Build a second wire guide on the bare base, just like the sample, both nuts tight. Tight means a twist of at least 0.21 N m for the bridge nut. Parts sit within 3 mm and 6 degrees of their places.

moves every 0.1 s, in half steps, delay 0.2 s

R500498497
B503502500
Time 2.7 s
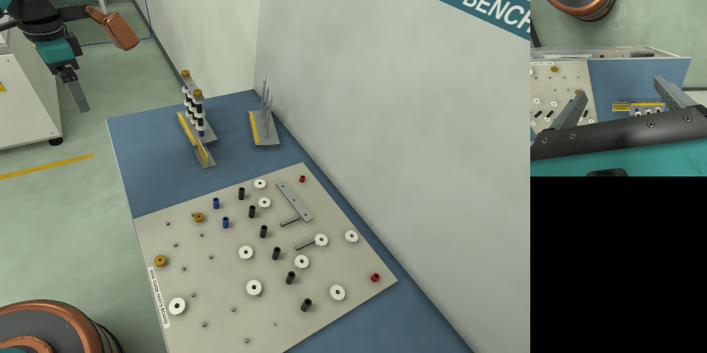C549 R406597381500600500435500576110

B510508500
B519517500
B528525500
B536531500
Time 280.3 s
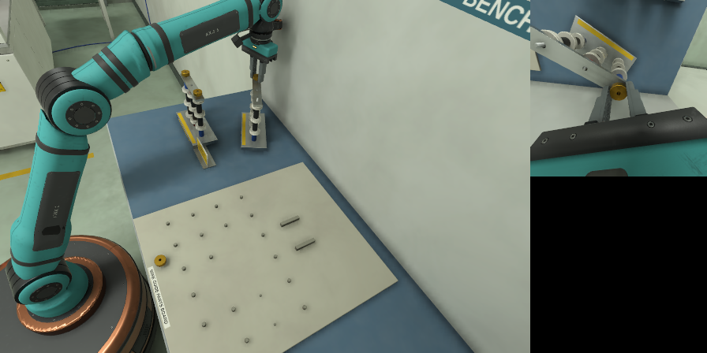C549 R506628468500600500426500567025

hold
R500496497500456500510
R500496497500414500509
R500496497500380500500
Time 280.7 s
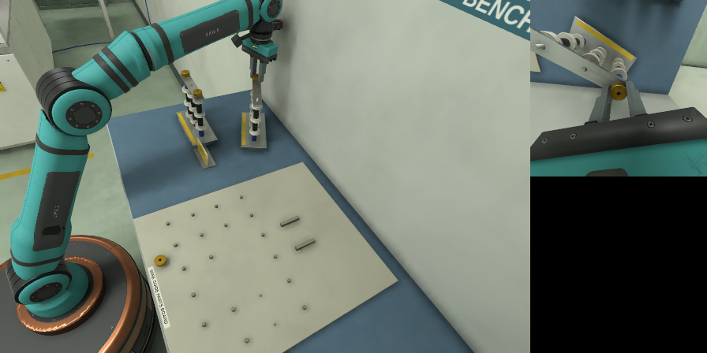C549 R506628468500600500426500567025

R499498498500368500500
R497498499500364500500
R498498498500364500500
R498498498500364500500
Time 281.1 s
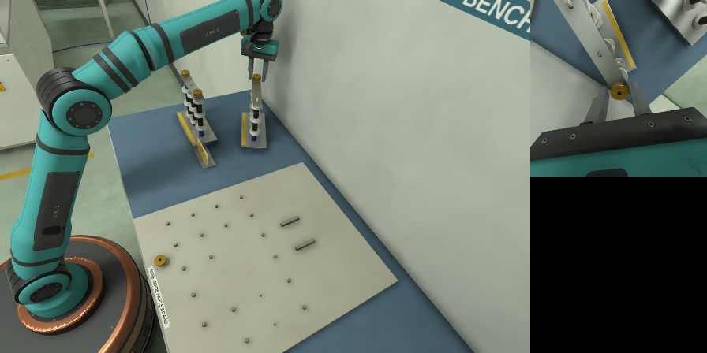C549 R506627468500600500400500502034

R498498498500362500500
R498498499500362500500
R498496499500362500500
R499496499500362500500
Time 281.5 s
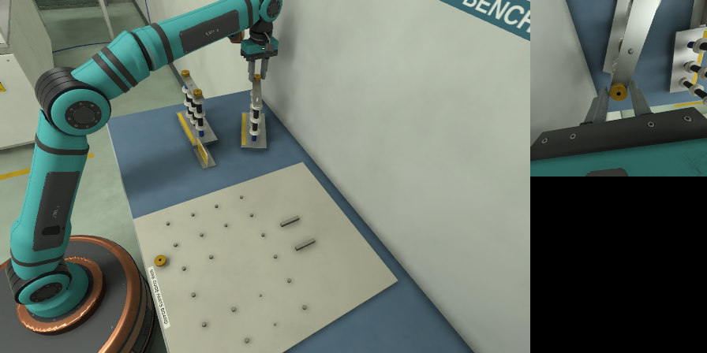C549 R506628468500600500420500440034

R499496498500370500500
R497498499500404500500
R498498499500444500466
hold
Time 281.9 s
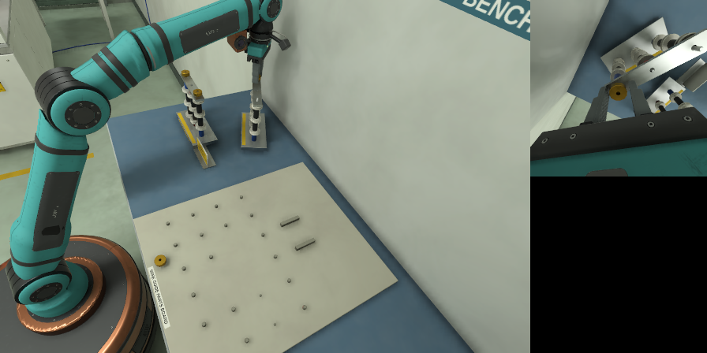C549 R506627468500600501481501402034

R498498498498500500500
R498498498498542500500
R498498498498584500500
R498498498500618500500
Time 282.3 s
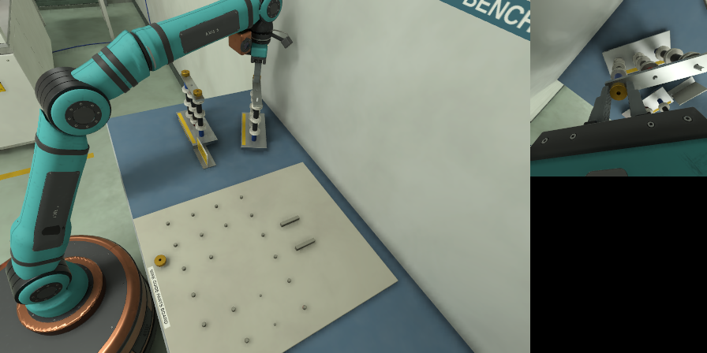C549 R506627469500600500496500400026

R500498498500632500500
R499498498500636500500
R499498498500636500500
R499498499500638500500
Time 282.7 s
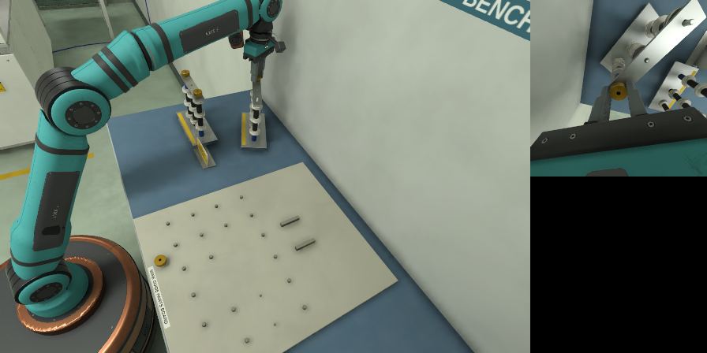C549 R506627468500600500439500421026

R500498497500638500500
R499496497500638500500
R499496498500638500500
R498496498500638500500
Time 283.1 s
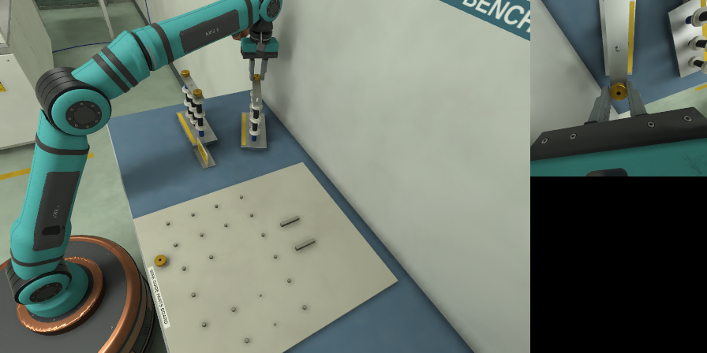C549 R506627468500600500401500484026

R500496498500630500500
R499496498500594500500
R499496498502554499500
hold
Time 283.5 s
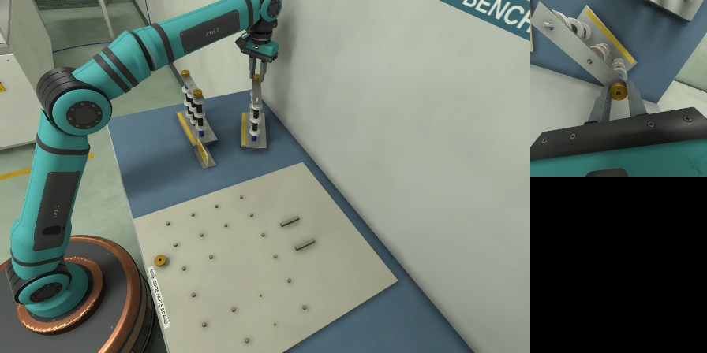C549 R506628468499600500416500555026

hold
hold
hold
R500496497500458500510
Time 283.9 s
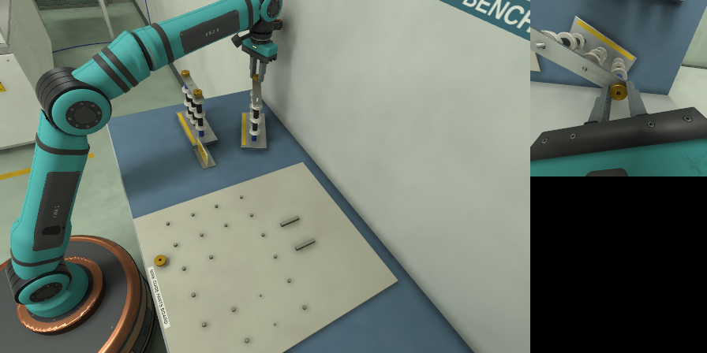C549 R506628468500600500426500567026

R500496497500416500508
R499498498500382500500
R499498498500368500500
R497498499500364500500
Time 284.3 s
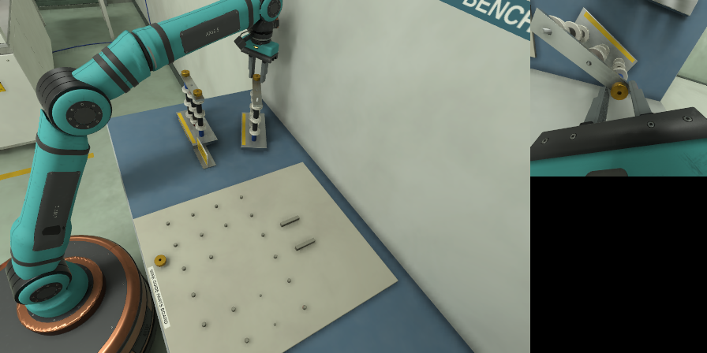C549 R506627468500600500411500546034

R498498499500362500500
R498498498500362500500
R498496498500362500500
R498496499500364500500
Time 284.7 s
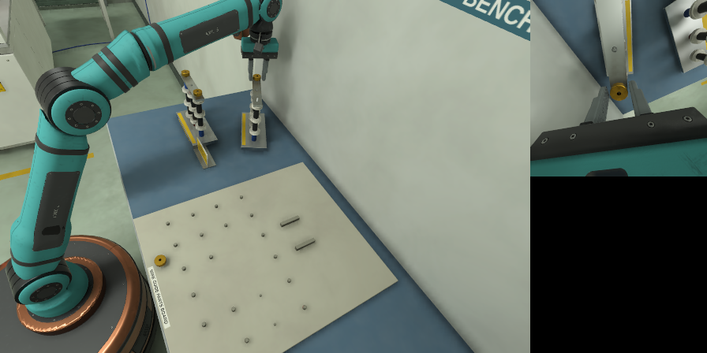C549 R506628468500600500404500474034

R498496499500364500500
R499498499499364501500
R499498498498368501500
R499498498500402500500
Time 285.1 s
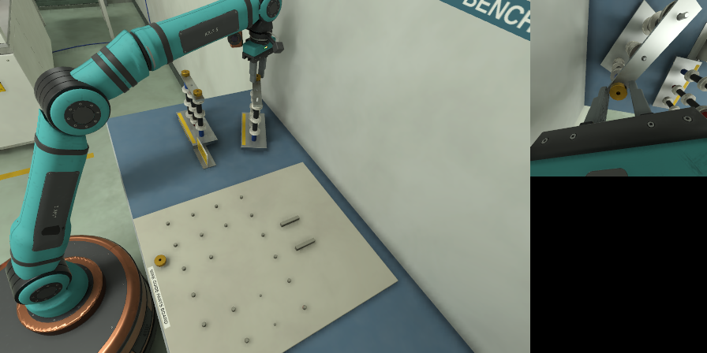C549 R506627468500600500456500410034

R498498499500444500466
hold
R498498498500502500500
R500498498500542500500
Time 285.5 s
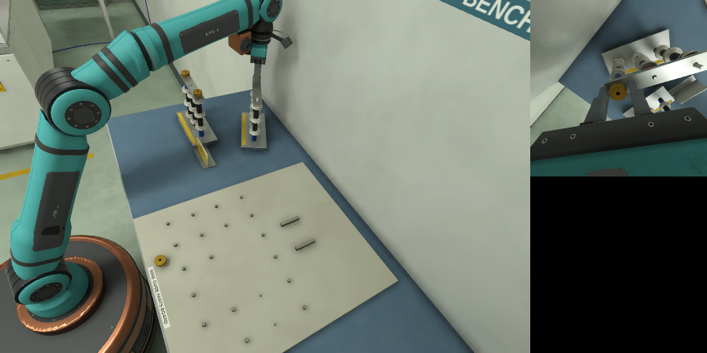C549 R506627468500600500496500400028

R500498498500584500500
R500498498500616500500
R500498498500632500500
R499498498500638500500
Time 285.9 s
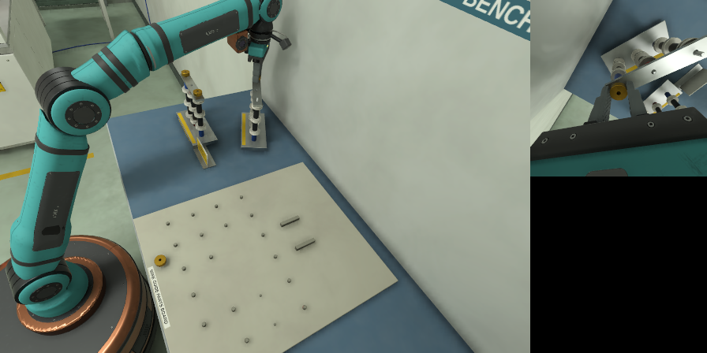C549 R506627468500600500472500404027

R499498498500640500500
R499498499500640500500
R500498497500640500500
R499496497500640500500
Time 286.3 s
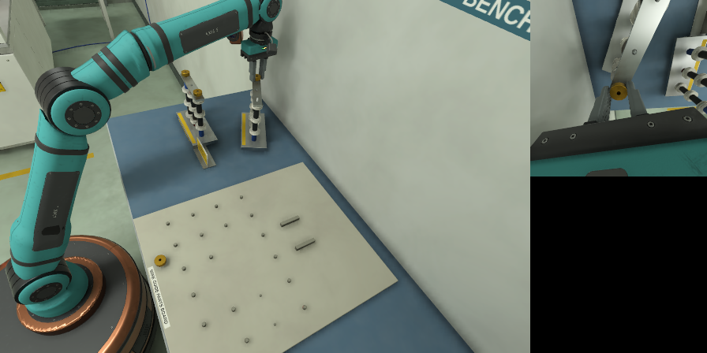C549 R506627468500600500415500448027

R501496498500640500500
R500496498500640500500
R500496498500632500500
R499496498500596500500
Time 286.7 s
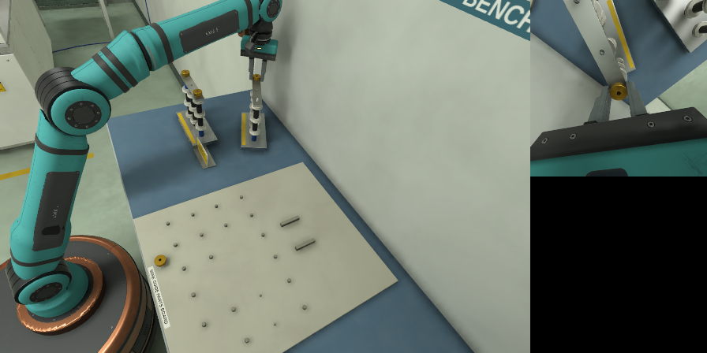C549 R506628468500600500405500530027

R499496498500556500500
hold
hold
hold
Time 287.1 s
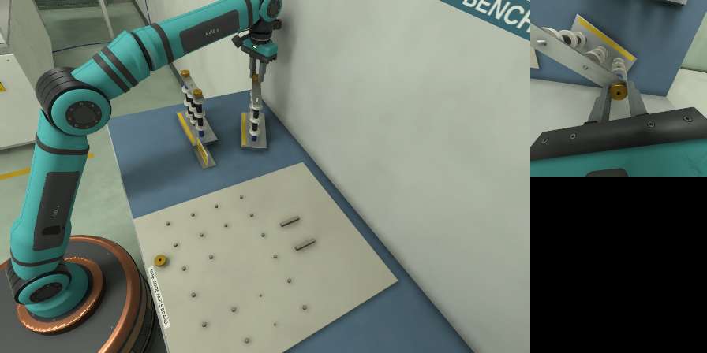C549 R506628468500600500424500565027

hold
R499498499500500500500
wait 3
R500496497500460500510
R500496497500418500507
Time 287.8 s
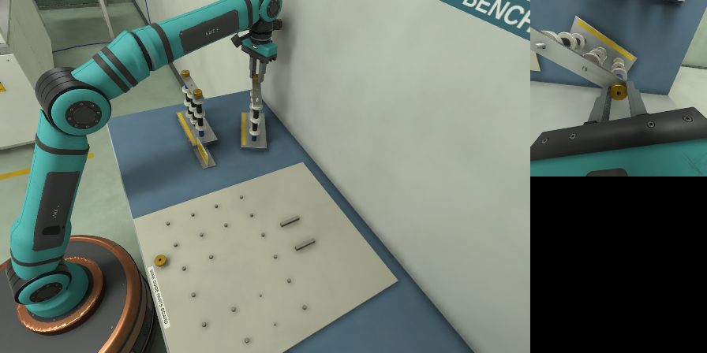C549 R506628468500600500426500567027

R500496497500382500500
R499496498500368500500
R499498498500364500500
R500498498500364502500
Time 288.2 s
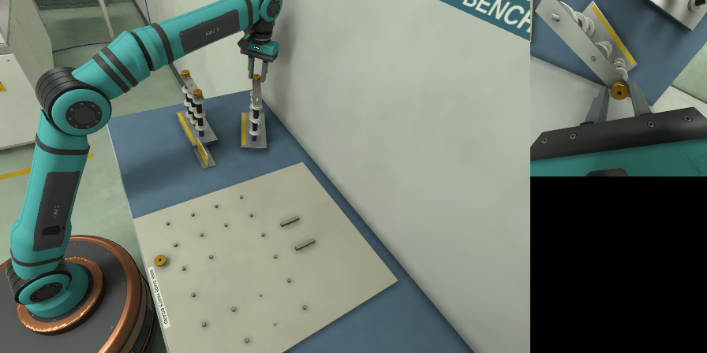C549 R506627468500600500402500521034

R498498498500362502500
R498498500500362500500
R498498499500362500500
R498496499500362500500
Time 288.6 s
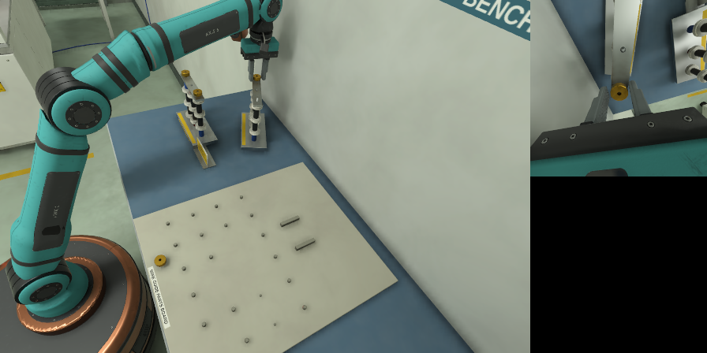C549 R506627468500600500410500456034

R499496499500362500500
R499498498500370500500
R497498499500404500500
R498498499500444500466
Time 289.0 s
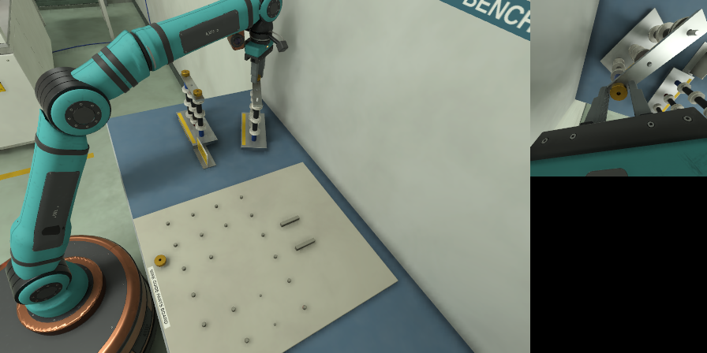C549 R506627468500600500474500404034

hold
R498496498498502500500
R498496498498542500500
R498496498500584500500
